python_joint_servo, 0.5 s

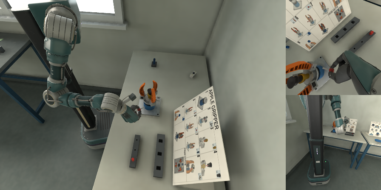R joints -26 12 41 121 43 -77 70, 338 -367 907, 48 62 -62, 26 -77 -58, 4, tips 15 31 124, 16 55 126, 6 45 65, -10 42 58, -22 42 52. Torso joints 814. Base. Camera 269 -827 1653, 12 60 -79, 98 -21 -1
arm.servo_j([-0.451, 0.217, 0.712, 2.103, 0.750, -1.346, 1.214])
arm.gripper.move(0.004)
arm.move_thumb(0.015, 0.031, 0.124)
arm.move_index(0.016, 0.055, 0.126)
arm.move_middle(0.006, 0.045, 0.065)
arm.move_ring(-0.010, 0.042, 0.058)
arm.move_little(-0.022, 0.042, 0.052)
torso.move(0.814)
base.move(0.000, 0.000, 0.000)

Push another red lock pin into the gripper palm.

arm.servo_j([-0.484, 0.218, 0.629, 2.092, 0.807, -1.214, 1.474])
arm.gripper.move(0.000)
arm.move_thumb(0.015, 0.040, 0.122)
arm.move_index(0.017, 0.047, 0.123)
arm.move_middle(0.006, 0.045, 0.064)
arm.move_ring(-0.010, 0.041, 0.058)
arm.move_little(-0.021, 0.041, 0.053)
